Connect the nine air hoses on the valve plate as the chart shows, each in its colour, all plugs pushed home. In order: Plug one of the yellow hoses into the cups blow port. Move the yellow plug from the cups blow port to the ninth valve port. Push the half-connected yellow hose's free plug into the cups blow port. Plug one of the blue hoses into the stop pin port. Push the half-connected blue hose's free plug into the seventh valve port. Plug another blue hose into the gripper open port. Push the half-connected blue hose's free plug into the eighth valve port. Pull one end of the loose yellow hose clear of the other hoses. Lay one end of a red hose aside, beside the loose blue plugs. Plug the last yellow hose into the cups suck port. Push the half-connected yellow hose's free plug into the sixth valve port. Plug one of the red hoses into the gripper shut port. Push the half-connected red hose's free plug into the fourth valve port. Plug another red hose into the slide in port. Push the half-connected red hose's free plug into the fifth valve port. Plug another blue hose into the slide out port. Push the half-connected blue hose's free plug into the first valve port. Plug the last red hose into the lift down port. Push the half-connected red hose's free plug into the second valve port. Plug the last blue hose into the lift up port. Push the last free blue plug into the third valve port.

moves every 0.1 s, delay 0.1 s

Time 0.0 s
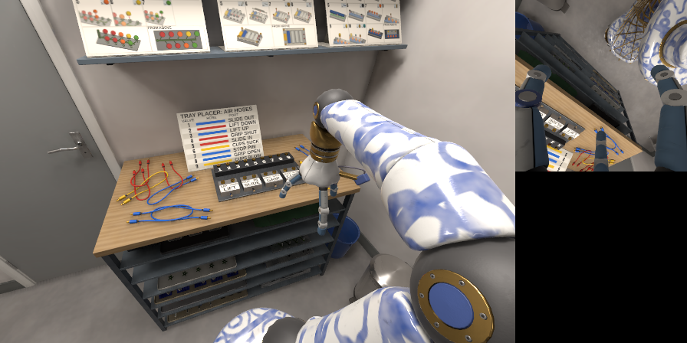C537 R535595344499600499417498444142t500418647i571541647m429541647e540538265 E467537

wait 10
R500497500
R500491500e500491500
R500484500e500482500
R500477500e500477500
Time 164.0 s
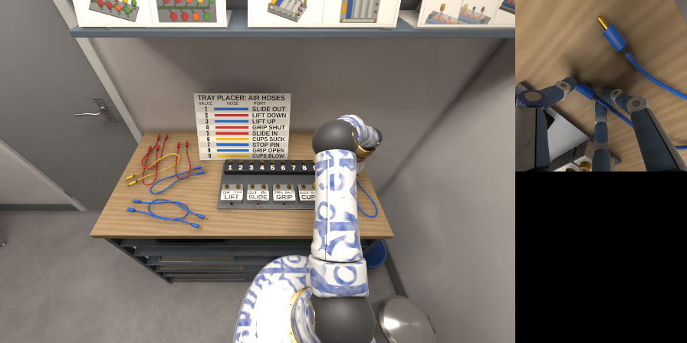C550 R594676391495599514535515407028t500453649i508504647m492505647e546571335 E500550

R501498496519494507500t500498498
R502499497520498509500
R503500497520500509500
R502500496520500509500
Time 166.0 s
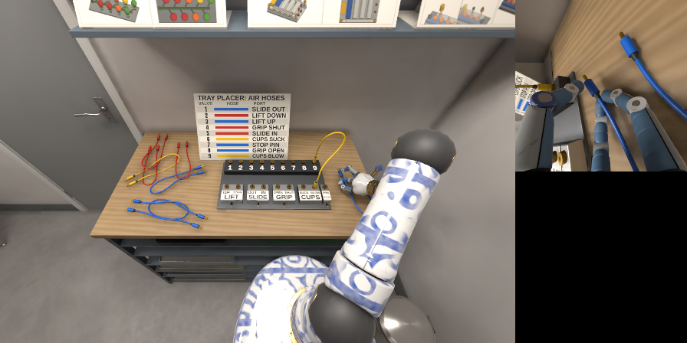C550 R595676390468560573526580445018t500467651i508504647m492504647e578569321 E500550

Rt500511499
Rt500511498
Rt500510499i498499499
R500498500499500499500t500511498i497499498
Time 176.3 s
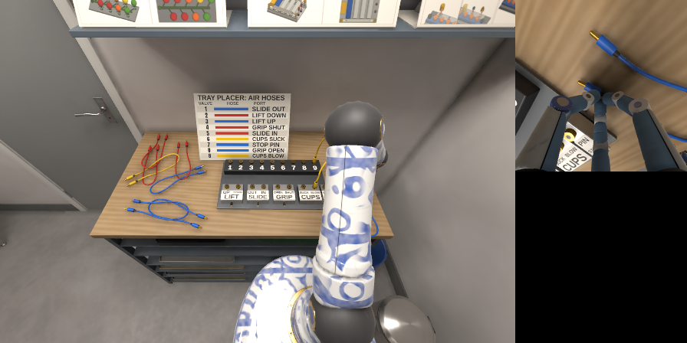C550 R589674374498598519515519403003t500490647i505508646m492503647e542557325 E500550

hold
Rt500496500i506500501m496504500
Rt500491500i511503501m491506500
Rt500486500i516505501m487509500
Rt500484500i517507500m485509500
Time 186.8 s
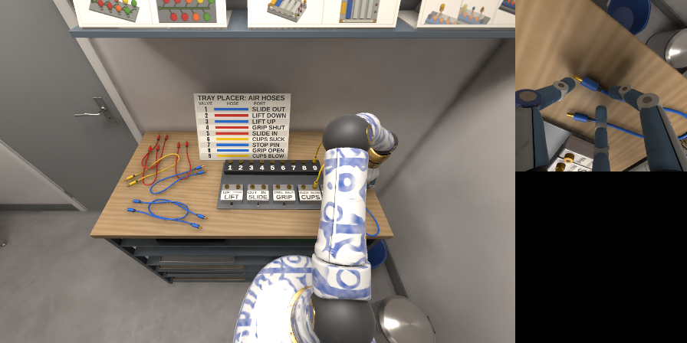C550 R604673378501600502507502400044t500451646i518510647m482511647e546570334 E500550

R480468504t500509500
R483473503t500512500
R494490501t500512500
Rt500512500
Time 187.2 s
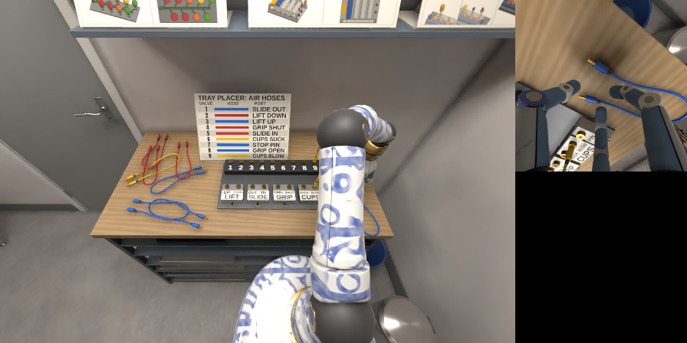C550 R598664379501600503507503400039t500463647i520511647m480512647e541564331 E500550

Rt500512500
Rt500504500i499500499m501499499
Rt500508497i487493494m513493494
Rt500491500i495498500m505497500
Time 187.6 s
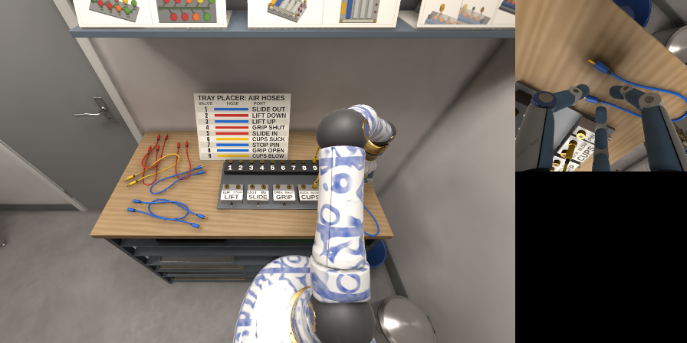C550 R598664379501600502507502400030t500472646i517510646m482510646e541564331 E500550

Rt500479500
hold
hold
hold
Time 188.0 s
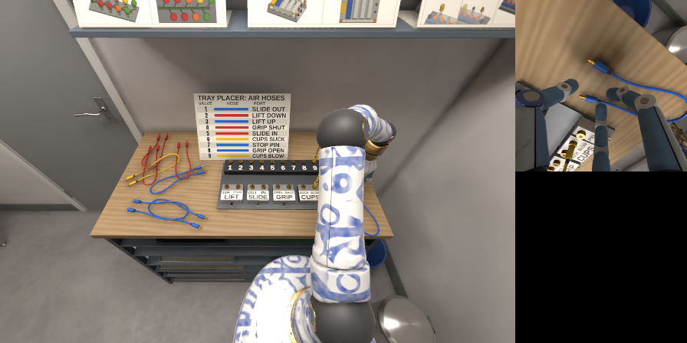C550 R598664379501600502507502400039t500453646i515509647m485509647e541564331 E500550

hold
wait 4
R510506498500501500500
R519514496500503500500
R519521496500503500500
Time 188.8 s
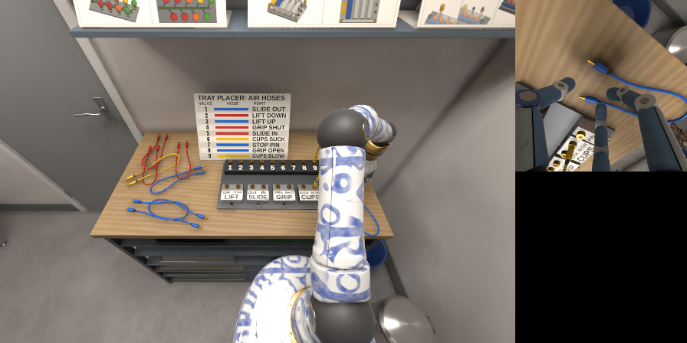C550 R601666379501600502506502400039t500451646i515509647m485509647e544566332 E500550

R512522496500502500500
R505514497
R502505499
hold
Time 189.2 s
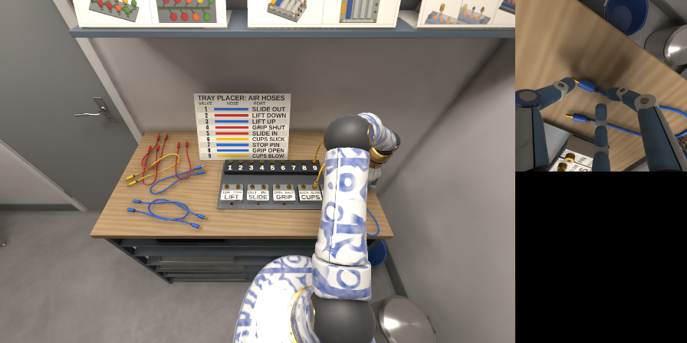C550 R605673377501600502503502400039t500451646i515509647m485509647e547570334 E500550

hold
R499501500
R499506501
R498511503
R499510503
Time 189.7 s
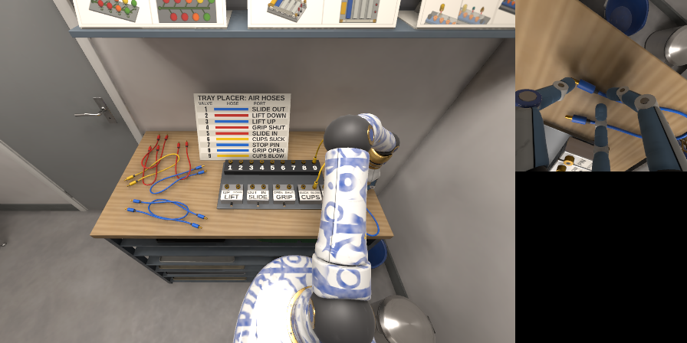C550 R605675378501600502503502400039t500451646i515509647m485509647e547571335 E500550

R500506501
R500503499t500500501
R500501499
hold
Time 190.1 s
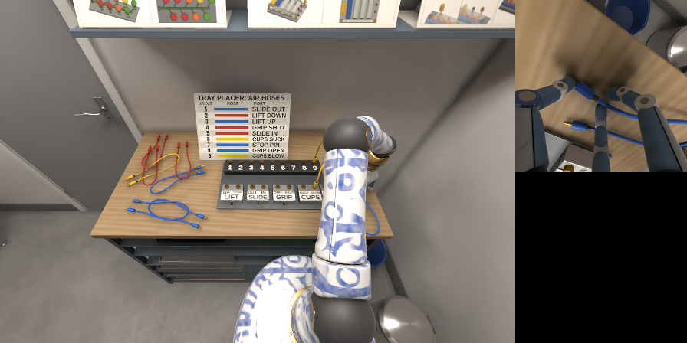C550 R604677378501600503503503400040t500450647i515509647m485509647e547572335 E500550

Rt500502501
hold
Rt500503500
Rt500503499
Rt500502498
Ri497498500m503498500
Rt500500498
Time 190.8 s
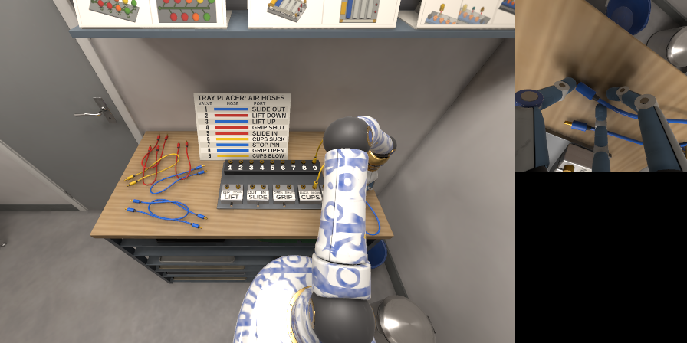C550 R604677378501600503503503400039t500452646i515509647m485509647e547572335 E500550

Rt500499500m503498500
Rt500498501i497498500m503498500
Rt500500502i497498500m503498500
Rt500502502i497498500m503498500
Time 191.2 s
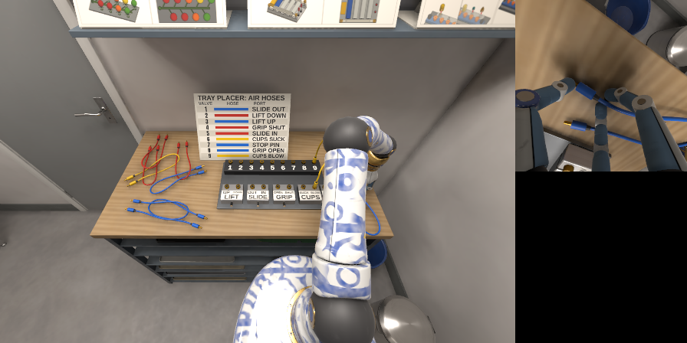C550 R604677378501600503503503400034t500451646i511507647m489506647e547572335 E500550

Rt500503502i497498500m503498500
Rt500503502i497498500m503498500
Rt500502501
Rt500501500
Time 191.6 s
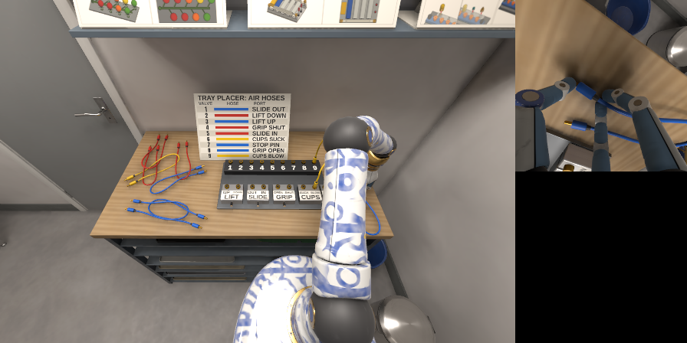C550 R604677378501600503503503400028t500452648i508505647m492504647e547572335 E500550

Rt500500498
Rt500497498
Rt500497497
Rt500497498
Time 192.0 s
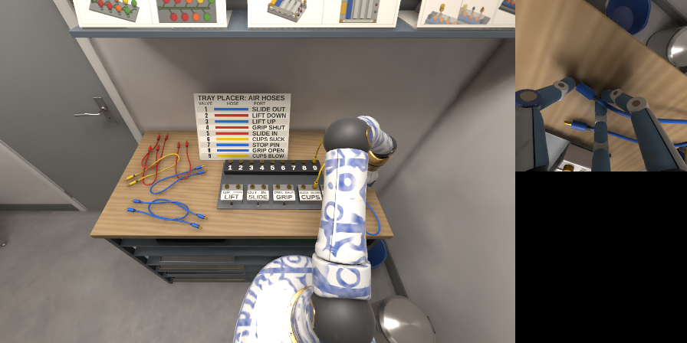C550 R604677378501600503503503400029t500450646i508504647m492504647e547572335 E500550

Rt500499499
Rt500501501i499499499
R500499500503498500500t500502502i498499499
R500498499509493501500t500503502i498499498
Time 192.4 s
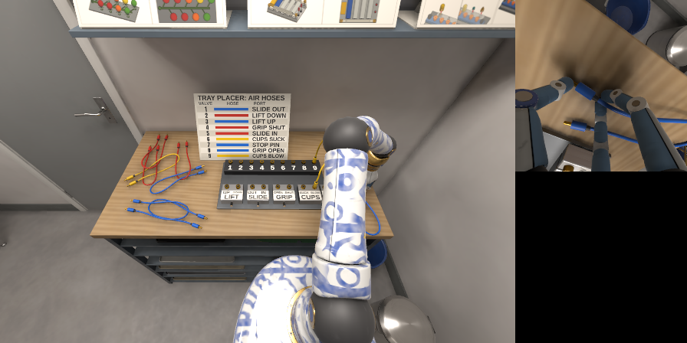C550 R604677378501600504504504400029t500450646i507504647m493504647e547571335 E500550

R500497498515490502500t500504502i499500499
R500498497519490503500t500501501
R500498497520493503500
R501499496521497503500t500499499
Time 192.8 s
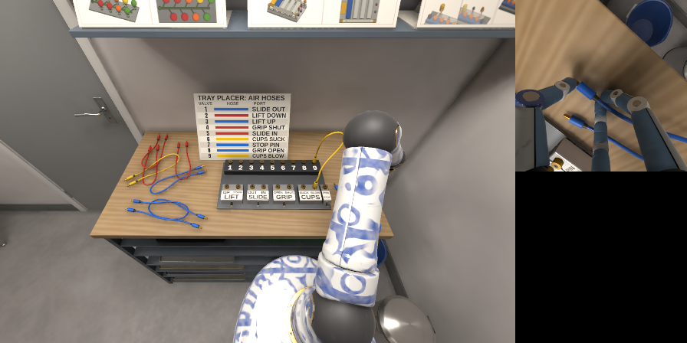C550 R604677378496596528517528406027t500452647i507504646m492504647e557562326 E500550

R501499496521499503500t500499499
R501499495521500504500
R500500496522500504500e535499479
R501500496522500504500
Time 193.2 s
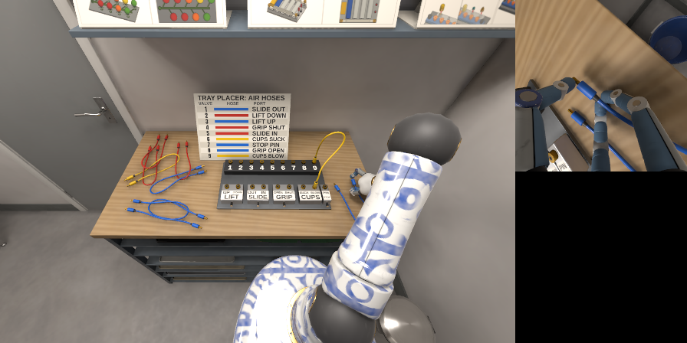C550 R604676377491583555515556419028t500451646i507504646m492504647e572558315 E500550

R502501497522500504500
R502501497522500504500
R502501498519501503500
hold
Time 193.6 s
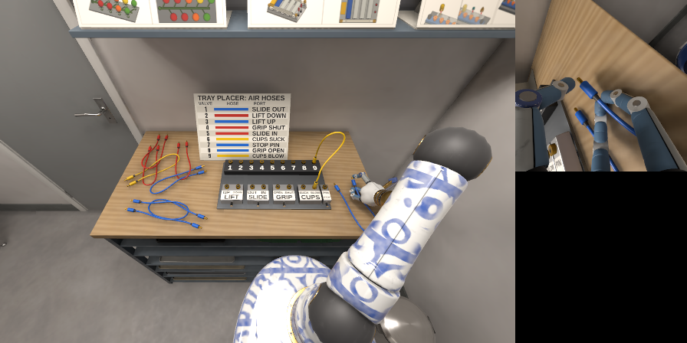C550 R605677377488563577512577438028t500451646i507504646m492504647e583563312 E500550

R500500500504500501500
hold
hold
hold
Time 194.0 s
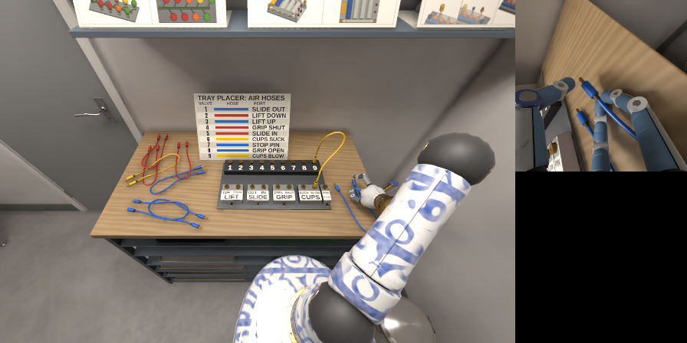C550 R605677377488560579512580441028t500451646i507504646m492504647e584564312 E500550

hold
Rt500504500
Rt500509501
Rt500504503
Rt500504503
Rt500505502
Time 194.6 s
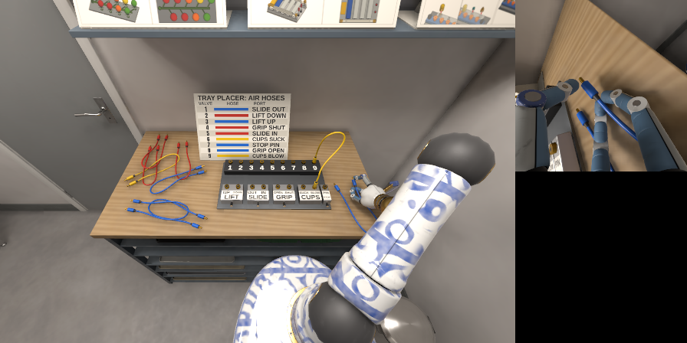C550 R605677377488560579511580441024t500457648i507504646m492504647e584564312 E500550

Rt500506502
Rt500507501
Rt500508500
Rt500510499
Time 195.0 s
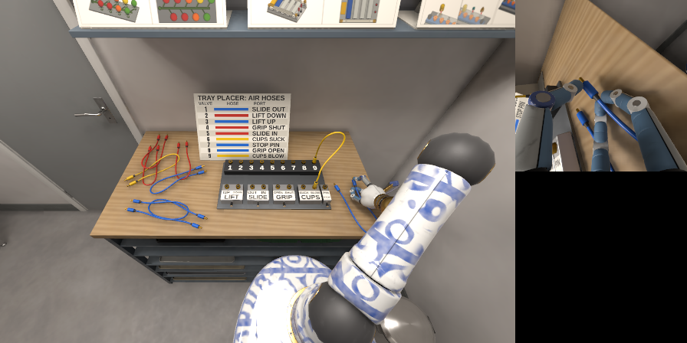C550 R605677377488560579511580441019t500464651i507504646m492504647e584564312 E500550

Rt500510499
Rt500509499
Rt500509499
R500498500499500500500t500508500i500499501m501500499
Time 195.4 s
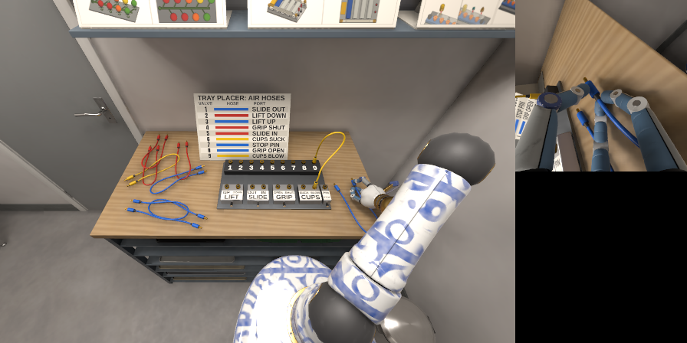C550 R605677377488560579511580441012t500475649i507504646m492504647e584564312 E500550

R499491502492500499500t500508500m502501498
R499482504485500498500t500508500i499498501
R499476505481500497500t500511498m503499498
R500476505480500497500t500514495i497497498m503497498
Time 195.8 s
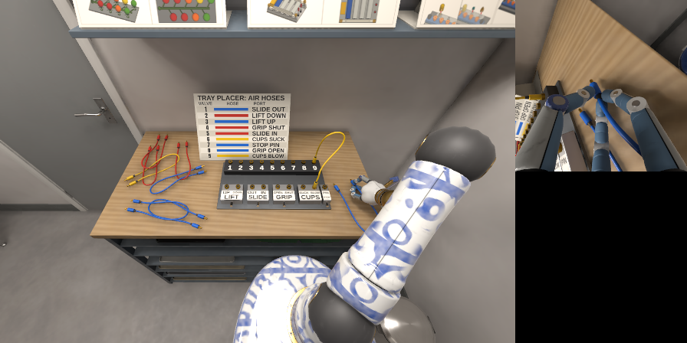C550 R604672377489571570513571430008t500483650i508505648m493506646e576556311 E500550

R500478506479500496500t500517491m503495498
R499479507479500496500t500516492i499496498m503492499
R499478507479500496500
R499480506480500496500
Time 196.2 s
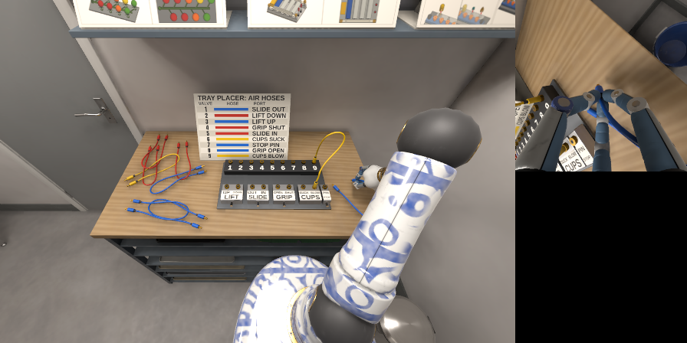C550 R604663379492588546516547413004t500491647i509506649m492507648e562551313 E500550

R500486504486500497500
hold
Rt500491504i495499498m502503499
Rt500492503i496499498m502502499
